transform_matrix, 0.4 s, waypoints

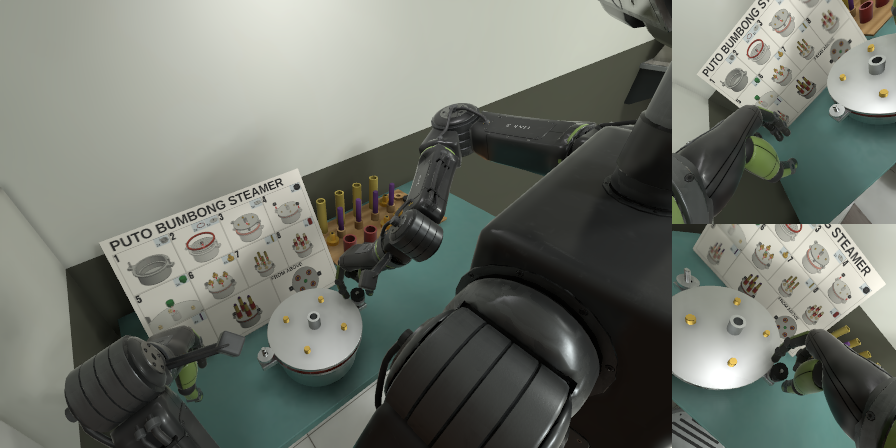R 345 44 930, 1 0 -100, 99 16 0, 8, tips -3 31 124, 32 63 125, 7 45 70, -10 41 62, -22 41 56. L 370 367 971, 0 0 -100, -93 36 0, 36, tips 15 -21 124, 24 -72 125, 7 -72 125, -10 -40 66, -21 -39 60. Base. Camera 11 356 1470, 61 -49 -62, -66 -75 -6
right matrix: -0.156 0.988 0.005 0.345 0.988 0.156 0.000 0.044 -0.001 0.005 -1.000 0.930; gripper: 0.008; thumb: -0.003 0.031 0.124; index: 0.032 0.063 0.125; middle: 0.007 0.045 0.070; ring: -0.010 0.041 0.062; little: -0.022 0.041 0.056
left matrix: -0.359 -0.933 -0.002 0.370 -0.933 0.359 -0.003 0.367 0.004 0.001 -1.000 0.971; gripper: 0.036; thumb: 0.015 -0.021 0.124; index: 0.024 -0.072 0.125; middle: 0.007 -0.072 0.125; ring: -0.010 -0.040 0.066; little: -0.021 -0.039 0.060
base: 0.000 0.000 0.000

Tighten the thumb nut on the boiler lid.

right matrix: -0.156 0.988 0.005 0.345 0.988 0.156 -0.001 0.044 -0.001 0.005 -1.000 0.929; gripper: 0.000; thumb: 0.009 0.041 0.124; index: 0.025 0.052 0.123; middle: 0.007 0.044 0.070; little: -0.021 0.041 0.055
left ring: -0.010 -0.041 0.066
